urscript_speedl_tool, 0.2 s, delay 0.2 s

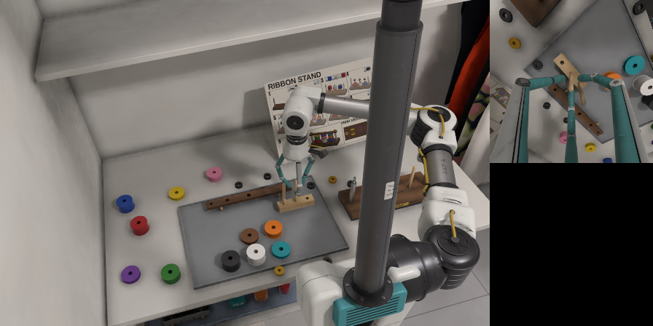R 94 1029 936, 0 100 0, -81 0 -58, 29, tips 0 -21 199, 18 11 199, -18 11 199. Base. Camera 1133, -5 70 71, 100 7 0

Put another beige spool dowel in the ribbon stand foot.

speedl(in_tool([0.000, 0.001, 0.016, 0.00, 0.00, 0.00]), a=5)
rq_move(213)
set_thumb([0.000, 0.000, 0.000])
set_index([0.000, 0.000, 0.000])
set_middle([0.000, 0.000, 0.000])
set_base([0.000, 0.000, 0.00])
